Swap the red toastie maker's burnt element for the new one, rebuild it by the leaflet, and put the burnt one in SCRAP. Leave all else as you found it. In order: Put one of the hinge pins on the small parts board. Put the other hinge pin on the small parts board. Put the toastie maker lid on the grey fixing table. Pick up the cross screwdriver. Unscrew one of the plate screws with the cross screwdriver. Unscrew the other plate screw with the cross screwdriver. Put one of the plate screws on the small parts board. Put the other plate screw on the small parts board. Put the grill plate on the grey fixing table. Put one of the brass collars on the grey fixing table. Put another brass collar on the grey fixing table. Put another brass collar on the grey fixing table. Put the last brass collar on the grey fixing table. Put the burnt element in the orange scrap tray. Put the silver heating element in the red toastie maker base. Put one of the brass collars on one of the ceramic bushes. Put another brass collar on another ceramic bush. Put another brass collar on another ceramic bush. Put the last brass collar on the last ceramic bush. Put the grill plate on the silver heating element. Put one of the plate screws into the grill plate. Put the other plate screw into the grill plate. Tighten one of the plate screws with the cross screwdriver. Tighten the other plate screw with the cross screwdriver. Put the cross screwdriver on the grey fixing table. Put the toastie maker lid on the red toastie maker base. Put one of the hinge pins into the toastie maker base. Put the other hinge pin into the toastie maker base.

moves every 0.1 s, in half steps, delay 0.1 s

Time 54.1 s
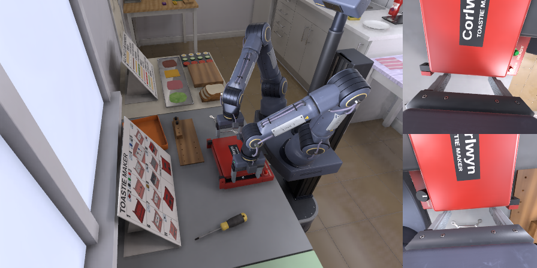C544 R524704455500600501402500478091e554608516 L537704397500600499598500522090e602604406

L498498512
hold
hold
R503500490
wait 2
R503498490
R503496490 L499496510
R504492488 L498492512
R504488488 L498486512
R503482490 L498482512
R503476490 L498478512
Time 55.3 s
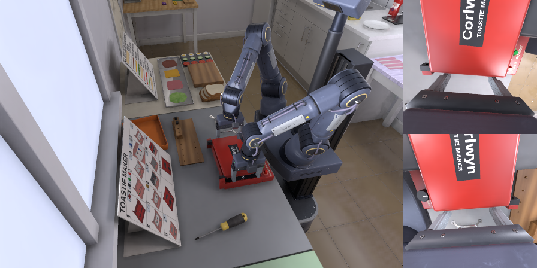C544 R524703455500600501402500478091e554608517 L537703397500600499598500522090e603604406

R505474491 L500478512
R506474489 L500476512
R504476488 L498478512
R503476490 L498476512
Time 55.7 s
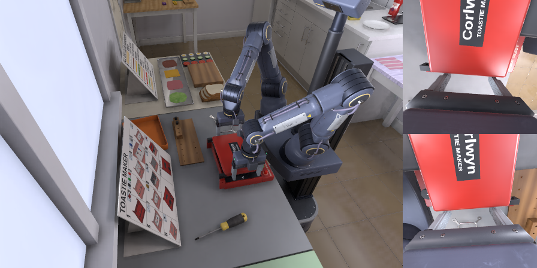C544 R524699455500600501402500478091e555607518 L537699397500600499598500522090e605604406

R503476490 L498478514
R505474491 L500478514
R505476491 L500478514
R506478489 L498480512
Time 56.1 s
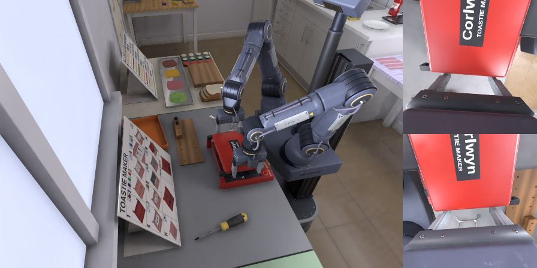C544 R524696455500600501402500478091e556606519 L537696397500600499598500522090e607604406

R504482488 L498482512
R504486488 L498488514
R505490491
L500494514
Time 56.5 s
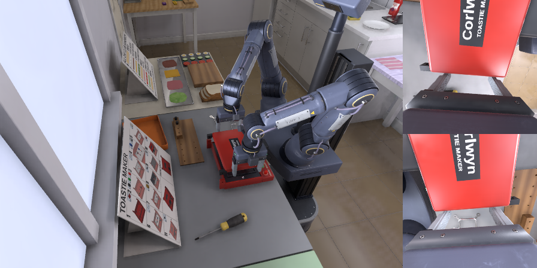C544 R524694455500600501402500478091e556606520 L537694397500600499598500522090e608604406

hold
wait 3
R506492487 L501496510
R509492481 L501496504
R512494469 L507496493
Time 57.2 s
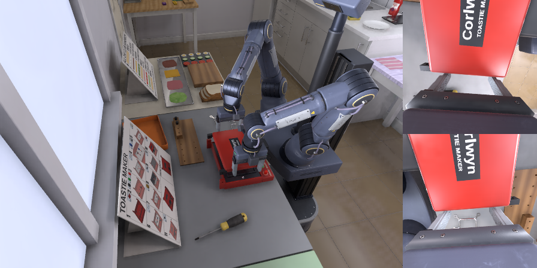C544 R524694455500600501402500478091e556606519 L537694397500600499598500522090e608604406

R518494458 L513496480
R524494447 L521496465
R528492441 L524496455
R531494438 L528496447
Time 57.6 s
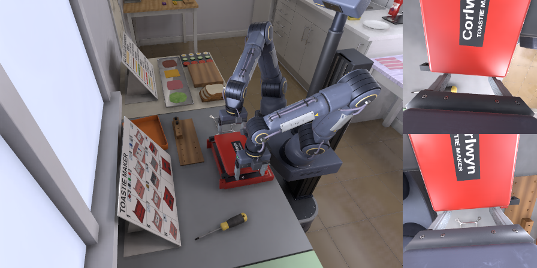C544 R527693448500600501402500478091e556607514 L540694390500600499598500522090e611604405

R531494438 L528496443
R528494441 L528496443
R528494441 L529496439
R528496443 L529498437
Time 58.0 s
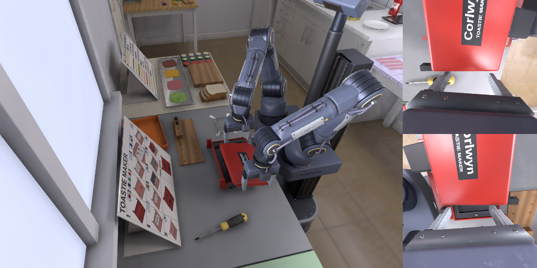C544 R533693436500600500402500479090e556610505 L546693377500600500598500522090e612604405

R526498447 L529498437
R526498443 L526498443
R529498437 L525498449
R531498434 L525500453
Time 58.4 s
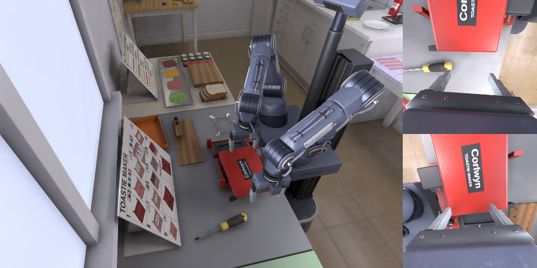C544 R538692424500600500402500478090e558614495 L551693365500600500598500521090e611604404

R532498432 L527498453
R530498431 L526498455
R530498431 L524498455
R530498431 L524498455
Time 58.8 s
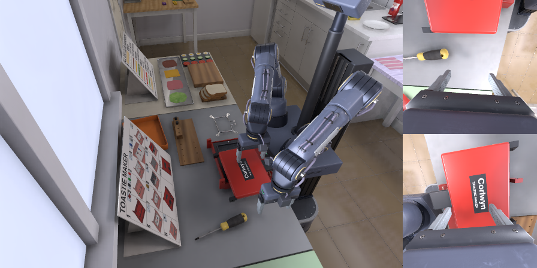C544 R544692409500600500402500478090e560620483 L556694355500600500598500521090e609604403

R530498431 L524498455
R530500431 L524500455
R529502433 L524502455
R529512439 L524512459
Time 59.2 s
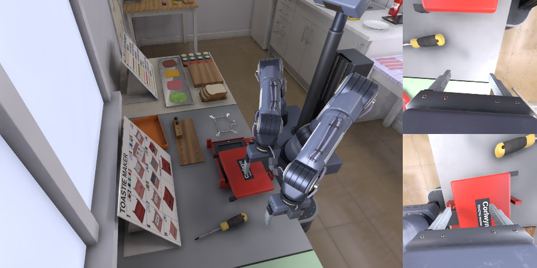C544 R550692395500600500402500478090e564631470 L561694345500600500598500521090e606605402

R523530449 L519528468
R515546462 L510544485
R509556477 L504556501
R506558487 L503556510
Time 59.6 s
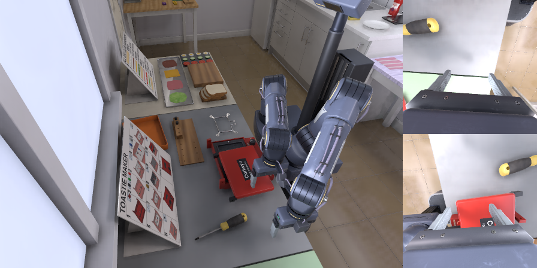C544 R554700384500600500402500478090e567642461 L564701339500600500598500521090e600607399

R503554490 L500550512
R503546492 L498540512
R503532494 L498528514
R502518498 L498512512
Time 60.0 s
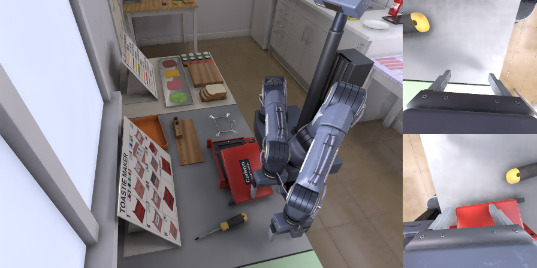C544 R554709381499600499402499478090e567646459 L564711341500600500598500521090e597608397

R504514503 L499502508
hold
hold
hold
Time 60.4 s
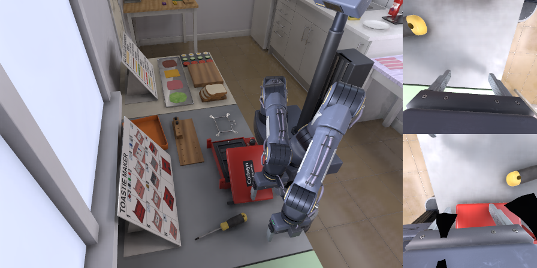C544 R555709381498600499402498478090e567647458 L563712342500600500598500521090e597608397

R503510506
hold
R503506506
R503502506
R503498506 L502498502
R503494506
R503490506
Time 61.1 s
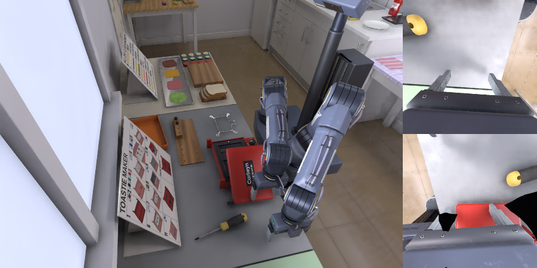C544 R555709381499600499402499478091e567647458 L563712342500600500598500521090e597608397

R501486506
R501484506
R501484506
R501486504
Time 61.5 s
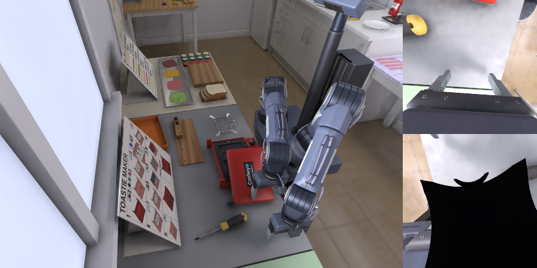C544 R555707381500600499402500478090e567646459 L563712342500600500598500521090e597608397

R499488504
R501488504
R501488504
R501486504
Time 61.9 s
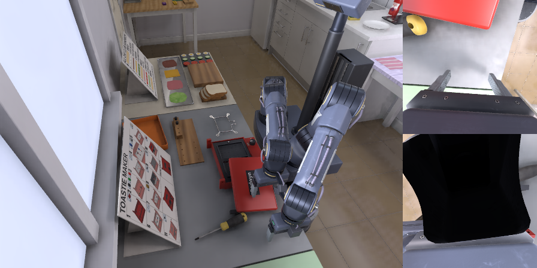C544 R555704381500600500402500478090e567646459 L563712342500600500598500521090e597608397

R501488504
R502488502
R502486502
R501486504
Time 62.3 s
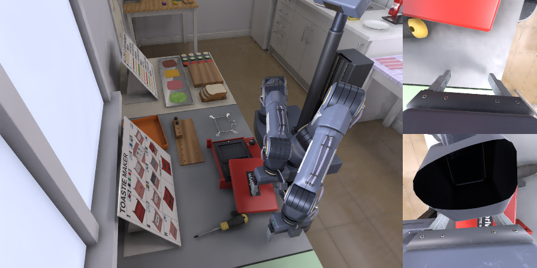C544 R555702381500600500402500478090e568646459 L563712342500600500598500521090e597608397

R499486504
R499488504
R499488504
R502486502
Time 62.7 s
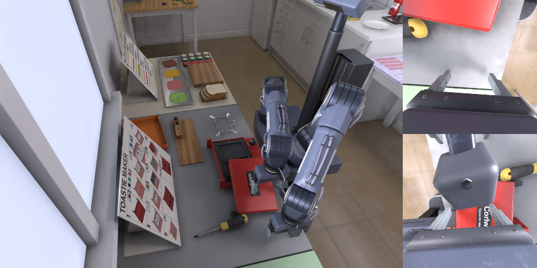C544 R554700382500600500402500478090e568646459 L563712342500600500598500521090e597608397

R502486502
R501488504
R501486504
R501486504
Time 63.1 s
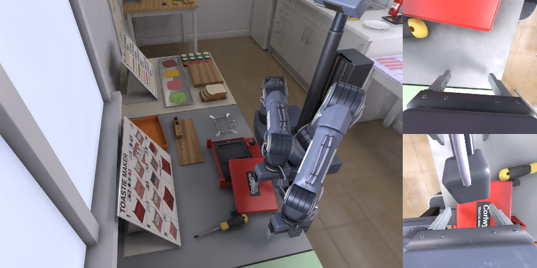C544 R554697382500600500402500478090e568647458 L563712342500600500598500521090e597608397

R501488504
R501486506
R501486506
R501488504
